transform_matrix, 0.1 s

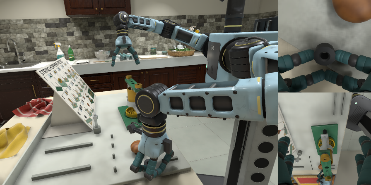R 527 -70 241, -10 24 -97, -92 -38 0, 112, tips 18 -66 131, 19 66 131, -19 66 131, -19 -66 131. L 332 404 12, 0 0 -100, -51 -86 0, 24, tips 19 20 108, 19 -21 108, -19 -6 108, -19 6 108. Base. Camera 295 754 377, 19 -92 -34, -98 -18 -4
right matrix: 0.371 -0.924 -0.098 0.527 -0.892 -0.384 0.239 -0.070 -0.259 -0.001 -0.966 0.241; gripper: 0.112; thumb: 0.018 -0.066 0.131; index: 0.019 0.066 0.131; middle: -0.019 0.066 0.131; ring: -0.019 -0.066 0.131
left matrix: 0.862 -0.507 0.000 0.332 -0.507 -0.862 0.000 0.404 0.000 0.000 -1.000 0.012; gripper: 0.024; thumb: 0.019 0.020 0.108; index: 0.019 -0.021 0.108; middle: -0.019 -0.006 0.108; ring: -0.019 0.006 0.108
base: 0.000 0.000 0.000

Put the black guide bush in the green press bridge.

right matrix: 0.371 -0.924 -0.097 0.527 -0.892 -0.384 0.239 -0.070 -0.258 -0.002 -0.966 0.241
left matrix: 0.862 -0.507 0.000 0.331 -0.507 -0.862 0.000 0.404 0.000 0.000 -1.000 0.014; gripper: 0.010; thumb: 0.019 0.015 0.106; index: 0.019 -0.013 0.105; middle: -0.019 0.000 0.104; ring: -0.019 0.000 0.104
